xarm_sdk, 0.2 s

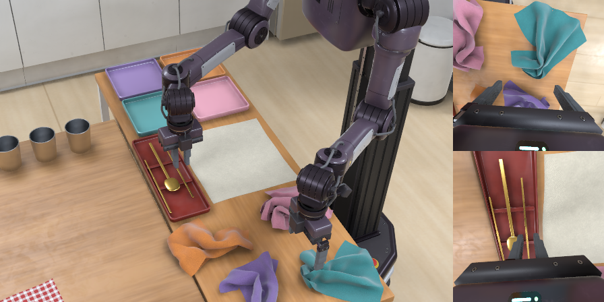R 531 6 58, 0 0 -100, -100 0 0, 21. L 392 442 109, 0 0 -100, 0 100 0, 110. Base. Camera 1023 1300 1339, -33 -67 -67, -91 42 3
right.set_servo_cartesian([530.8, 6.5, 57.6, 179.9, 0.2, -90.1])
right.set_gripper_position(161)
left.set_servo_cartesian([391.7, 442.1, 109.3, -179.9, -0.1, 180.0])
left.set_gripper_position(850)
base.move(0.0, 0.0, 0.0)

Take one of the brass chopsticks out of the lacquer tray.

right.set_servo_cartesian([534.6, 3.1, 44.1, 179.9, 0.1, -90.2])
right.set_gripper_position(142)
left.set_servo_cartesian([391.7, 441.9, 109.4, -180.0, -0.2, 180.0])
base.move(-0.1, -0.1, 0.0)
